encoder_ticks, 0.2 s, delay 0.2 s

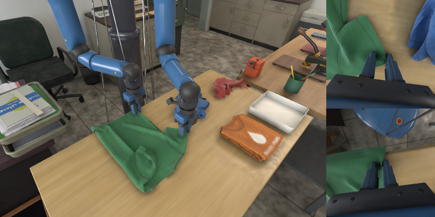R joints -57 -2 97 0 -95 17, 269 70 14, 1 0 -100, -64 77 -1, 16. L joints 14 -2 97 0 -94 26, 413 296 14, 1 -1 -100, -64 77 -1, 25. Torso joints 747. Base. Camera 971 177 650, -75 3 -66, 4 100 0
1403,2022,3153,2044,971,2240,16,2206,2022,3153,2054,974,2344,25,747,0,0,2048

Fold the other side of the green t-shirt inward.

1415,2020,3150,2049,975,2229,6,2193,2029,3140,2048,974,2356,8,747,0,0,2048
